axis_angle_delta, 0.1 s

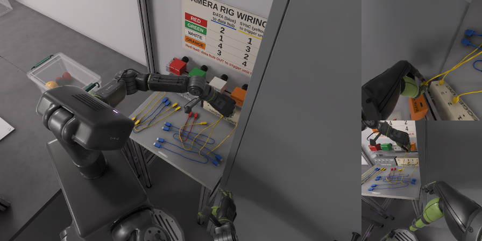R 312 -145 135, -14 61 -78, 98 22 0, 96, tips 15 -12 123, 21 106 124, 4 106 125, -13 107 122, -28 104 102. L 603 128 174, 60 11 -79, -17 99 0, 0, tips 14 -36 124, 17 -56 126, 7 -45 63, -11 -43 56, -22 -42 51. Base. Camera 61 -356 1085, 30 50 -81, 85 -53 -1

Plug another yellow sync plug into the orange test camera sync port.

right position: 0.0 0.0 0.0
left position: 1.5 -0.6 1.4; rotation: -0.05 -0.02 1.00 7.5; gripper: 0.0; thumb: 0.3 -2.6 -1.1; index: 0.4 2.7 -1.3; middle: 0.0 0.1 0.1; ring: 0.0 0.0 0.0; little: 0.0 0.0 0.0
base: 0.0 0.0 0.0
